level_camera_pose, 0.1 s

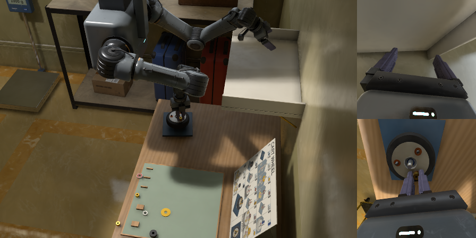R -12 1373 1462, 0 100 0, 98 0 22, 16. L 425 997 1600, 65 71 27, -5 -31 95, 94. Base. Camera 1459, -1 69 73, 100 2 0
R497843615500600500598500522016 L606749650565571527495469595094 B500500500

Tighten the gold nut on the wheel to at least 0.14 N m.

R497844615500600500597500477000
